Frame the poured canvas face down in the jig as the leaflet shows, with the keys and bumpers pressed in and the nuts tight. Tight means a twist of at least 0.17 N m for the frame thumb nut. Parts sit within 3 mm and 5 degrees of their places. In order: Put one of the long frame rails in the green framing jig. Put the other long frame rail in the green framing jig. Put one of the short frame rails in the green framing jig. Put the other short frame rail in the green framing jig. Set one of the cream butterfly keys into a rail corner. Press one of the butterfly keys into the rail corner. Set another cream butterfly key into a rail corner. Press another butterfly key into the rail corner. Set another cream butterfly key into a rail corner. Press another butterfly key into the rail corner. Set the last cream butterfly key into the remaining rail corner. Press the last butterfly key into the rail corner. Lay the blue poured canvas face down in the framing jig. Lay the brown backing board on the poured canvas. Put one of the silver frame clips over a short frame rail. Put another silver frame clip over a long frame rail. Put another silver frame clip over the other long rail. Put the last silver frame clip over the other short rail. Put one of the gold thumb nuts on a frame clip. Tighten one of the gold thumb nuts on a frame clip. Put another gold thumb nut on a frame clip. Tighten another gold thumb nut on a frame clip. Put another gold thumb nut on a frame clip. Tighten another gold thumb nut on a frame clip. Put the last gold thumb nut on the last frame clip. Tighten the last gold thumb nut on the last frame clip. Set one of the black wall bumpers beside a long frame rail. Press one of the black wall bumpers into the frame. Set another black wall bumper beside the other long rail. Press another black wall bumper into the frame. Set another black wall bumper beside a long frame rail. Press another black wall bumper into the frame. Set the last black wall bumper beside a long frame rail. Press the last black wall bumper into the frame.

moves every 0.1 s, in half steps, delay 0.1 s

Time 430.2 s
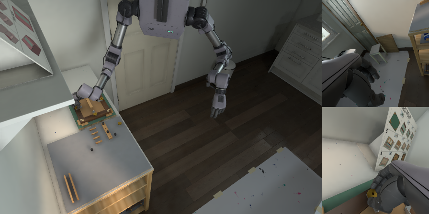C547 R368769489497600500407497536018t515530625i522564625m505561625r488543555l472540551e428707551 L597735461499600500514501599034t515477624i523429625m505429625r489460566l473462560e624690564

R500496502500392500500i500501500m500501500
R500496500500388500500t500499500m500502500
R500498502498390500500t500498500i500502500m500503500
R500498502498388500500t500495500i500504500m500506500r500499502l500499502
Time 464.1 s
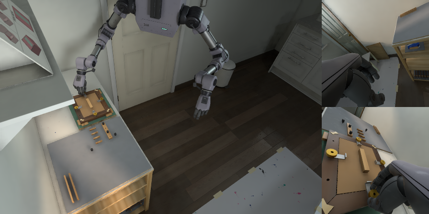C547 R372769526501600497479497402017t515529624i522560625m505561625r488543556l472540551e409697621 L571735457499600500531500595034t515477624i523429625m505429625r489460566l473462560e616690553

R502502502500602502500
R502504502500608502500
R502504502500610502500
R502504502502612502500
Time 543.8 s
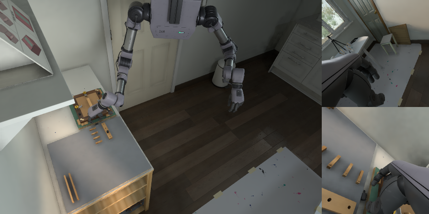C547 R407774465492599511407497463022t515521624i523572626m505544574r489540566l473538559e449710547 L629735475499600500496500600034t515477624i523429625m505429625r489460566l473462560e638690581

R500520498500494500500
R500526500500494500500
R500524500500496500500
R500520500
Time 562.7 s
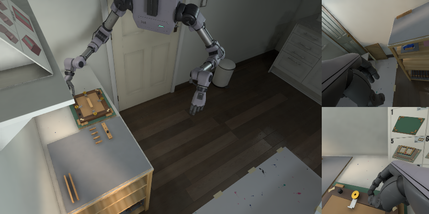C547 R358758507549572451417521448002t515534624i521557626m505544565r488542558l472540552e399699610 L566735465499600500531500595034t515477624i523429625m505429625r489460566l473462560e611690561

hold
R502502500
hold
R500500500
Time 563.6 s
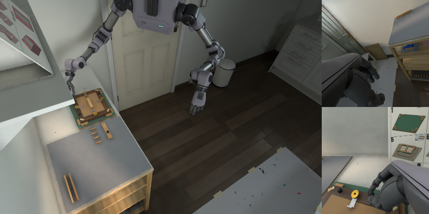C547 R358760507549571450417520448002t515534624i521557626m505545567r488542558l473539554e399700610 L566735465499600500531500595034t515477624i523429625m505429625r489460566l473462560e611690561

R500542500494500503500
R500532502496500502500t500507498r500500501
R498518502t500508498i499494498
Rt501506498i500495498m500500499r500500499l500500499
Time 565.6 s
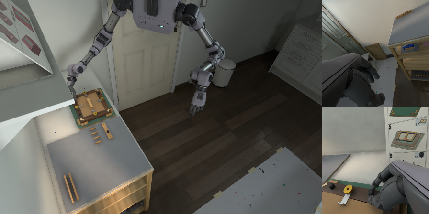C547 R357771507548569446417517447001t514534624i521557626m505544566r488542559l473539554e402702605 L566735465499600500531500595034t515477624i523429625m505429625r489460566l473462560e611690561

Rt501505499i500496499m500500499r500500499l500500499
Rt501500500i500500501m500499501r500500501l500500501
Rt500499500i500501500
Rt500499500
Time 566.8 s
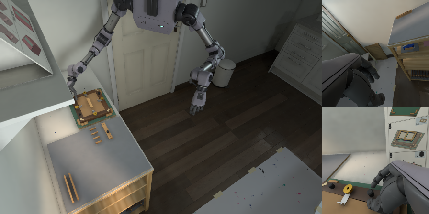C547 R357771507548569446417517447013t515527624i522566626m505543573r489541565l473538559e402702605 L566735465499600500531500595034t515477624i523429625m505429625r489460566l473462560e611690561

R500498500
R498494502
R496488504i500499500
R495480507
R494472505
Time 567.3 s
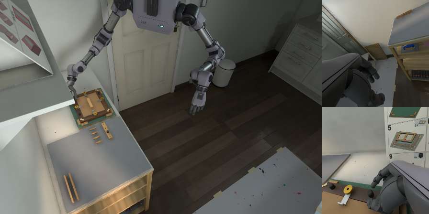C547 R357770507548569446417517447013t515527624i522566626m505543574r489540566l473537559e402702606 L566735465499600500531500595034t515477624i523429625m505429625r489460566l473462560e611690561

R494466505502500502500
R498464502507500507500i500501500
R504472498516498517500
R507482493523498526500
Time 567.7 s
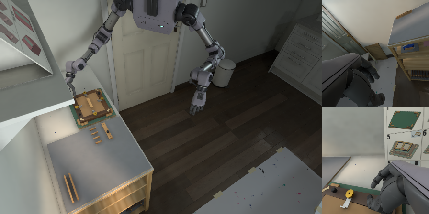C547 R356763508546572448416516448012t515527624i522565626m505543574r489540566l473537559e400700610 L566735465499600500531500595034t515477624i523429625m505429625r489460566l473462560e611690561

R511492489529498533500
R511500489534498539500
R513504489536498541500
R513506489538496540500
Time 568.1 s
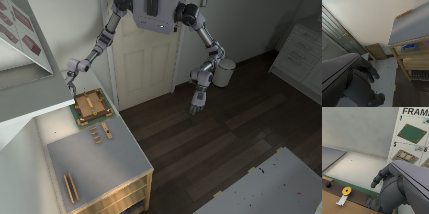C547 R357762508528590465414507449013t515527624i522566626m505543574r489540566l473537559e407705606 L566735465499600500531500595034t515477624i523429625m505429625r489460566l473462560e611690561

R511506489536496539500
R511506489529498533500
R509506491523498526500
R506504495516498515500
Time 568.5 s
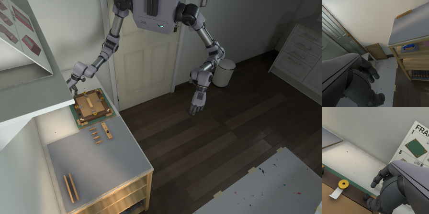C547 R358763506502599490415496448013t515527624i522566626m505543574r489540566l473537559e419710595 L566735465499600500531500595034t515477624i523429625m505429625r489460566l473462560e611690561

hold
hold
hold
hold
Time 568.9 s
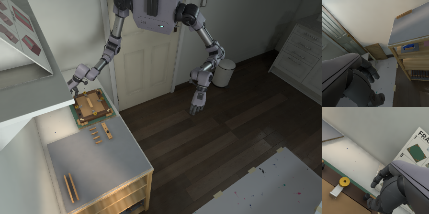C547 R359763506495600496416494447013t515527624i522566626m505543574r489540566l473537559e422710592 L566735465499600500531500595034t515477624i523429625m505429625r489460566l473462560e611690561

R500512500500500502500
R502522502
R502518502
R500512500
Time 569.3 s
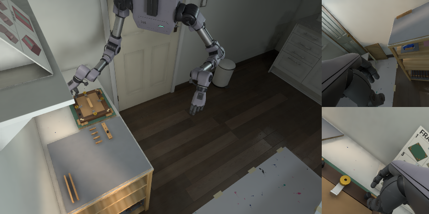C547 R359766506494600497416493447013t515527624i522566626m505543574r489540566l473537559e422710591 L566735465499600500531500595034t515477624i523429625m505429625r489460566l473462560e611690561

R500512500
R502514500
R500512500
R500508498
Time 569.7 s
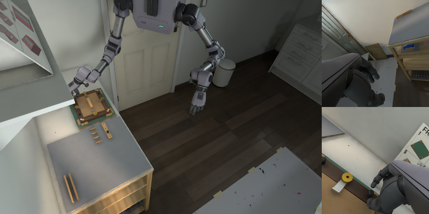C547 R359768506494600497416493447013t515527624i522566626m505543574r489540566l473537559e423710591 L566735465499600500531500595034t515477624i523429625m505429625r489460566l473462560e611690561

R500504498
hold
hold
Rt501501500i500498500
Rt500505500i499495500
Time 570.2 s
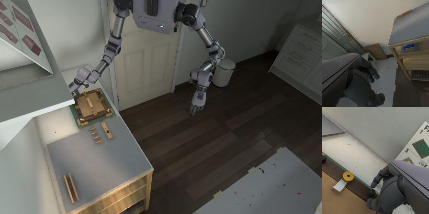C547 R359769506494600496416493447013t515527624i522566626m505543574r489540566l473537559e423710591 L566735465499600500531500595034t515477624i523429625m505429625r489460566l473462560e611690561

Ri499495500
Rt500504500i500494500
Rt500504500i499494500
Rt500504500i499494500
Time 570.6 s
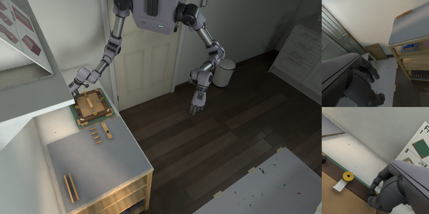C547 R359769506494600496416493447004t515532624i522560626m505543574r489540566l473537559e423710591 L566735465499600500531500595034t515477624i523429625m505429625r489460566l473462560e611690561

Rt500502500i500499499
Rt501508497i499490496m500500499r500500499l500500499
Rt502518493i498481491m500500497r500500497l500500498
Rt503524490i498475488l500500497
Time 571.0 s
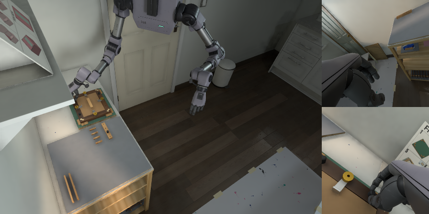C547 R359769506494600496416493447001t514534624i521557625m505543573r489540565l473537559e423710590 L566735465499600500531500595034t515477624i523429625m505429625r489460566l473462560e611690561

Rm500500497r500500497
Rt506523491i498476488m500500497r500500497l500500498
R500502502m500500497l500500498
R500504502m500500497r500500497l500500498
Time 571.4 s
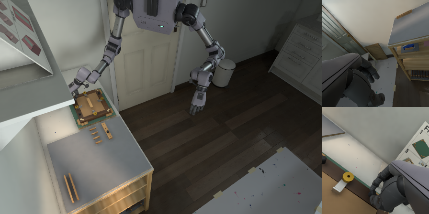C547 R359769506494600496416493447000t511536623i521556625m505543570r489540561l473537556e423710590 L566735465499600500531500595034t515477624i523429625m505429625r489460566l473462560e611690561

R500506502
R500510502t508523491m500500497r500501497l500501498
R500512504
R500514504
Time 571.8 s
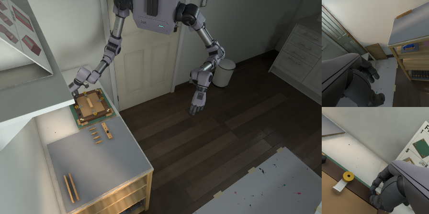C547 R359770506494600496416493447000t512536623i521556625m505543565r488541558l473538553e423710590 L566735465499600500531500595034t515477624i523429625m505429625r489460566l473462560e611690561

R500516502t508523491m500501498r500501499l500501498
R502516502
R502514502
Rt509523490m500501499r500501499l500501499
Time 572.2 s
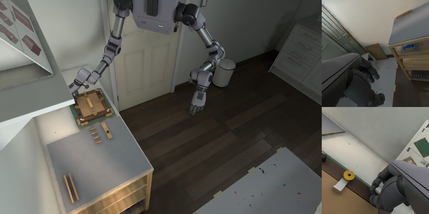C547 R359771506494600496416493447000t512536623i521556625m505544563r488542556l472539551e423710590 L566735465499600500531500595034t515477624i523429625m505429625r489460566l473462560e611690561

Rt507518494i498482492l500501500
R500508504t503506499i500494498r500500501
R502504504t500499500i500501500m500499501r500499501l500499500
R502502504l500499500
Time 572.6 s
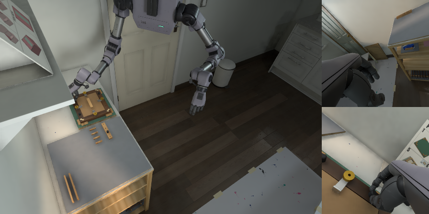C547 R359771506495600496416493447001t511535623i521557625m505545563r488542556l472540551e423710590 L566735465499600500531500595034t515477624i523429625m505429625r489460566l473462560e611690561

R500500502t500499500
R500492502t500498500i500500499
R500480502t500496500i500502499
R498472502t500496500i500503499
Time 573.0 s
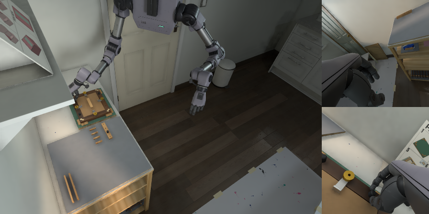C547 R359770506494600496416493447003t511533623i522559625m505544564r488542557l472539551e423711590 L566735465499600500531500595034t515477624i523429625m505429625r489460566l473462560e611690561

R498472500t500498500
R500484500t502499501i500503501m500499504r500499504l500499504
Rt503499501m500500506r500499505
R500500500m500500506r500499506l500498505
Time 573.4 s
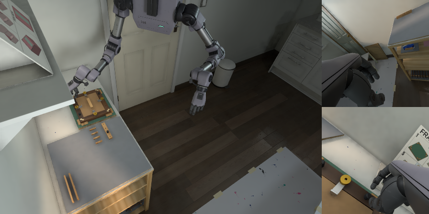C547 R359766506494600496416493447008t512530624i522563625m505543566r488541559l473538553e422710592 L566735465499600500531500595034t515477624i523429625m505429625r489460566l473462560e611690561

Rm500500506r500500505l500499505
Rt501500500r500500504l500500504
Rm500500503
R498500500
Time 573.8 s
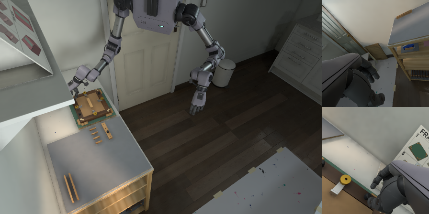C547 R359766506494600496416493447009t514529624i522563626m505543573r489540565l473538559e422710592 L566735465499600500531500595034t515477624i523429625m505429625r489460566l473462560e611690561

hold
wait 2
R500500502
R503502506t501501500i500498500
Rt501505500i500495500
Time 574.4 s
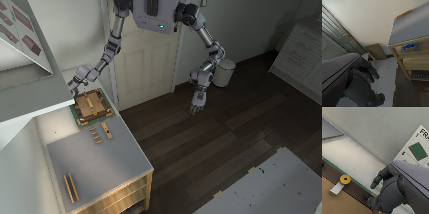C547 R358765506494600496416493447009t515529624i522563626m505544574r489540566l473538559e422710592 L566735465499600500531500595034t515477624i523429625m505429625r489460566l473462560e611690561

hold
Rt500504500i500495500
Rt500504500i500495500
Rt500504500i500495500
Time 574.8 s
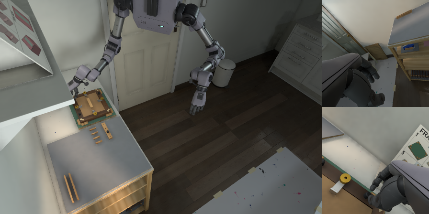C547 R359766507494600496416493447002t515534624i521558626m505544574r489540566l473538559e422710592 L566735465499600500531500595034t515477624i523429625m505429625r489460566l473462560e611690561

Rt500504500i500494500
Rt500504500i500495500
Rt500504500
R500506502t500504500
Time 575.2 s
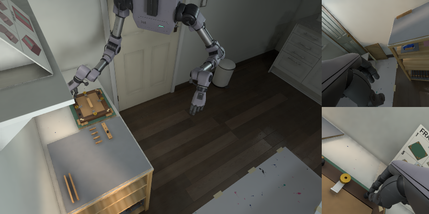C547 R359766507494600496416493447000t515539624i521552626m505544574r489540566l473538559e422710592 L566735465499600500531500595034t515477624i523429625m505429625r489460566l473462560e611690561

R500510502t500504499i500494498
R500510502t501510497i499489496m500500498r500500498l500500498
R500508500t501513495i499486494m500500497r500500497
R500508500t501510497i499491497m500500497r500500497l500500497
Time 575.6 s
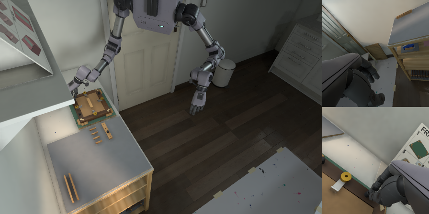C547 R359767507494600496416493447000t514541625i521549625m505544573r489540564l473538558e422710592 L566735465499600500531500595034t515477624i523429625m505429625r489460566l473462560e611690561

R500510502i499491496m500500497r500500497
R502512504t503516494i499485493m500500497r500500497l500500498
R502512504m500500497r500500497l500500498
Rm500500497r500501497l500500498
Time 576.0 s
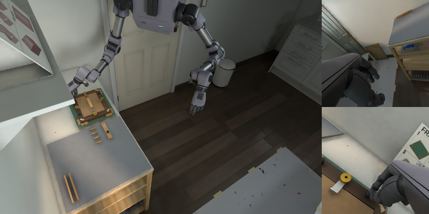C547 R358768507494600496416493447000t513542624i521549625m505544569r489540560l473538555e422710592 L566735465499600500531500595034t515477624i523429625m505429625r489460566l473462560e611690561

Rm500500497r500501497l500501498
R505504506m500500497l500501498
R505494506t504514494
R502482504t504508497i500492497m500500501r500500501l500500501
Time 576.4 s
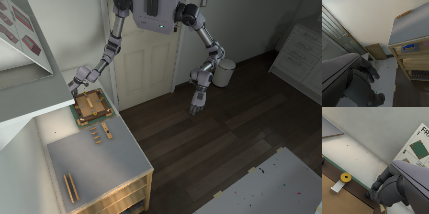C547 R359767507494600496416493447000t512543624i521548625m505544565r488541557l473539553e422710592 L566735465499600500531500595034t515477624i523429625m505429625r489460566l473462560e611690561

R500474500t503496500i501505500m500500506r500499505l500499504
R500482500t502488501i501513501m500500509r500499506l500499505
R500494500t501488501i501514501r500499506l500499505
Ri501510500m500500504r500500505
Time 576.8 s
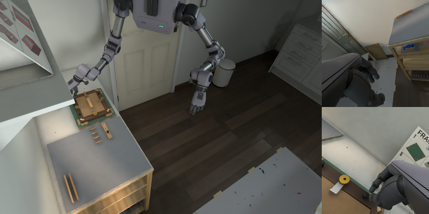C547 R359764507494600496416493447000t515535624i521557626m505543572r489540562l473538557e422710593 L566735465499600500531500595034t515477624i523429625m505429625r489460566l473462560e611690561

Rr500500503l500500502
hold
R500498500
R500494500
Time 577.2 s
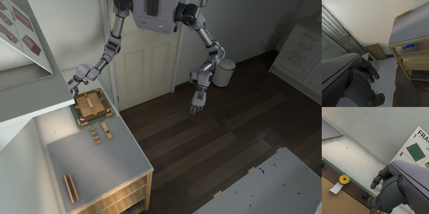C547 R359764507494600496416493447009t514530625i522563625m505543574r489540566l473537560e422710593 L566735465499600500531500595034t515477624i523429625m505429625r489460566l473462560e611690561

R500492500
hold
hold
hold
B501505506
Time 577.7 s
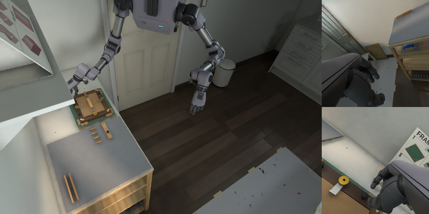C547 R359762507494600496416493447009t514530625i522563625m505543574r489540566l473537560e422710593 L566735465499600500531500595034t515477624i523429625m505429625r489460566l473462560e611690561

B504514520
B507526537
B509536551
B510544561
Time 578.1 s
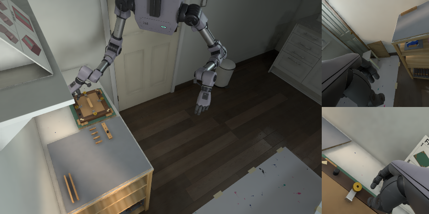C547 R368762496495600496419493442009t514530625i522564625m505543574r489540566l473537560e427710586 L578735466499600500526500597034t515477624i523429625m505429625r489460566l473462560e617690564

B511547567
B511546565
B510541558
B508532545
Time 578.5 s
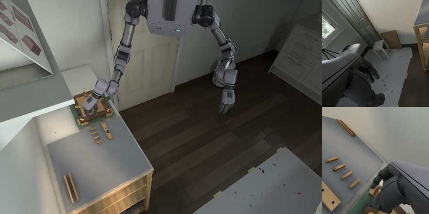C547 R407762462495600495431493428009t514530625i522564625m505543574r489540566l473537560e447710561 L618735473499600500507501600034t515477624i523429625m505429625r489460566l473462560e638689577

B505521531
B502509514
hold
hold
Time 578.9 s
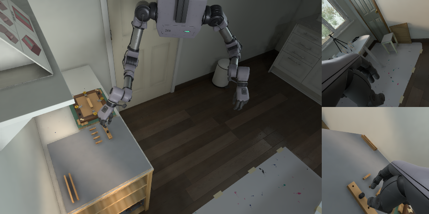C547 R430763448496600495439493421009t514530625i522564625m505543574r489540566l473537560e459710551 L639735480499600499497501600034t515477624i523429625m505429625r489460566l473462560e648689586

hold
hold
hold
hold
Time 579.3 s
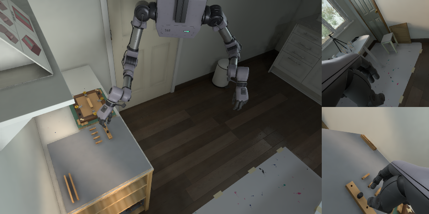C547 R429763449496600495439493421009t514530625i522564625m505543574r489540566l473537560e458710551 L638735480499600500497500600034t515477624i523429625m505429625r489460566l473462560e647690586

R500522498500504500500t500497499i500502500
R500542496500508498500
R502532498i500502500
R500510500t501499500
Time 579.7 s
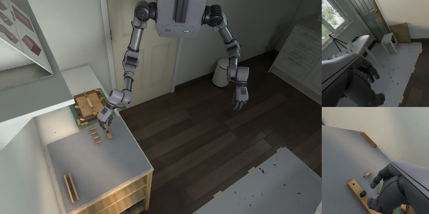C547 R429768448497600495436494423012t514527624i522565625m505543574r489540566l473537560e460710550 L638735480499600500497500600034t515477624i523429625m505429625r489460566l473462560e647690586

hold
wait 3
R498500500
hold
R498500500
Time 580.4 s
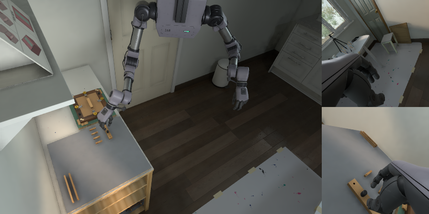C547 R428768448497600495436494423013t515526624i522566625m505543574r489540566l473537560e460710549 L638735480499600500497500600034t515477624i523429625m505429625r489460566l473462560e647690586

hold
hold
R500508496
R501516490
R503528486500500502500
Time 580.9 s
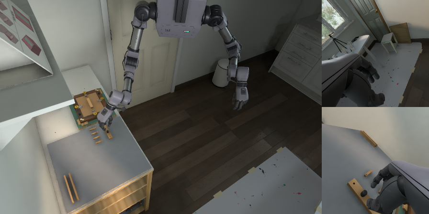C547 R428770448497600495436494423013t515526624i522566625m505543574r489540566l473537560e460710549 L638735480499600500497500600034t515477624i523429625m505429625r489460566l473462560e647690586

R503534488
R501528494
R498516498
hold
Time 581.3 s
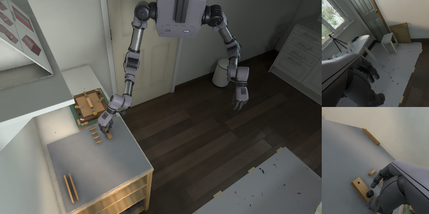C547 R429775446496600495436493423013t515526624i522566625m505543574r489540566l473537560e462710545 L638735480499600500497500600034t515477624i523429625m505429625r489460566l473462560e647690586

hold
R500500500
Rt500503500i500498500
Rt500504500i500496500
hold
Rt500503500i500496500
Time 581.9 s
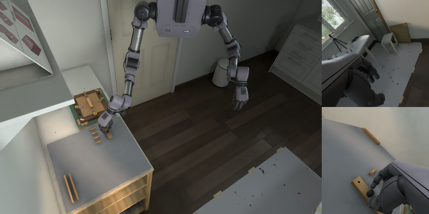C547 R428776446496600495436493423009t515529624i522563625m505543574r489540566l473537560e462710545 L638735480499600500497500600034t515477624i523429625m505429625r489460566l473462560e647690586

Rt500503500i500496500
Ri500496500
Rt500503500i500496500
Rt500503500i500495500
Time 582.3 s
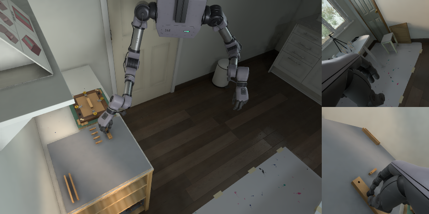C547 R428776446496600495436493423004t515532624i521559626m505543574r489540566l473537560e462710545 L638735480499600500497500600034t515477624i523429625m505429625r489460566l473462560e647690586

Rt500499500i500499500
Rt500504499i499496498m500500499r500500499l500500499
R500498500t501509497i500492496m500500497r500500497l500500497
R500490500t501510497i499491496
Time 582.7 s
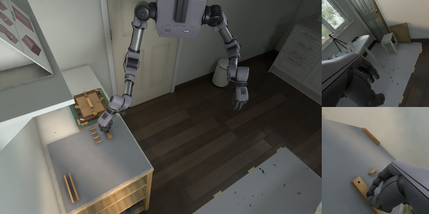C547 R428776446496600495436493423002t515533624i521557625m505543574r489540566l473537559e462710545 L638735480499600500497500600034t515477624i523429625m505429625r489460566l473462560e647690586

R500472500t501510497m500500497r500500497l500500497
R500450500i499491497m500500497r500500497l500500498
R500442500t502509497m500500497r500500497l500500498
R500450498t503510498m500500497r500500497l500500498
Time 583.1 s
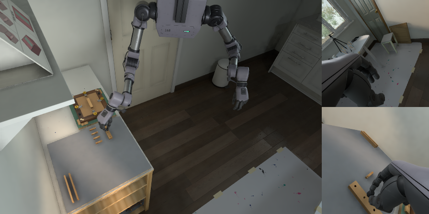C547 R428768446496600495436493423001t514534624i521556625m505543570r489540561l473537555e461710546 L638735480499600500497500600034t515477624i523429625m505429625r489460566l473462560e647690586

R502468500i499490496m500500497r500501497l500501498
Rm500500497r500501497l500501498
Rt503510497m500500497l500501498
hold
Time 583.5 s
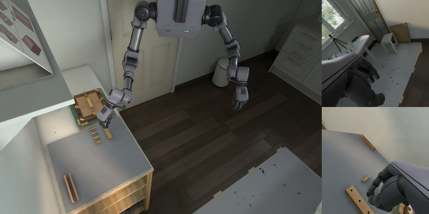C547 R429763446496600495436493423001t514534624i521556625m505544566r488541558l473538553e460710547 L638735480499600500497500600034t515477624i523429625m505429625r489460566l473462560e647690586

Rm500501498r500501499l500501499
R497496506
R494492521500504500500
R488492543502508500500
